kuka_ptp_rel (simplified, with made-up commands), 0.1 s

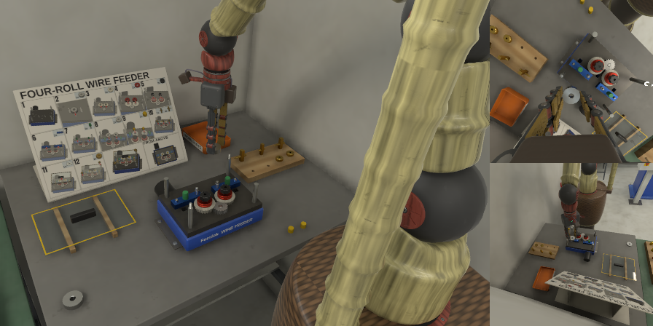R joints -7 15 34 90 -1 41 139, 593 68 183, 1 -1 -100, -75 66 -2, 37. Torso joints 281. Base. Camera -198 441 726, 71 -42 -57, -46 -88 8

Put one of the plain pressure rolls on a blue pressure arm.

PTP_REL {A1 -2.10, A2 -1.02, A3 0.96, A4 1.67, A5 -0.20, A6 -1.68, A7 3.46}
GRIP(29.5)
